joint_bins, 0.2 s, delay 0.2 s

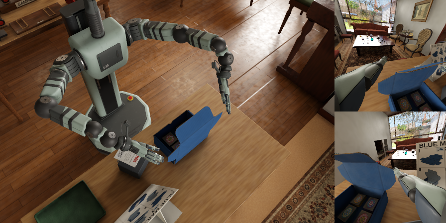R joints 111 45 65 81 20 -20 -12, 645 -136 957, -2 82 -58, 100 -3 -8, 23, tips 47 87 62, 22 121 82, 4 126 89, -15 122 82. L joints 110 24 81 26 60 -45 -45, 686 187 1032, -9 -78 -62, -99 0 15, 26, tips 47 -87 62, 22 -121 81, 4 -129 86, -15 -122 82. Torso joints 604. Base. Camera 1063 -432 2017, -40 36 -84, 66 75 1

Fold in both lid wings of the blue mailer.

123 111 131 95 135 109 146 75 128 128 128 128 128 128 128 128 128 128 128 128 122 123 108 119 100 109 175 80 128 128 128 128 128 128 128 128 128 128 128 128 128 128 128 128
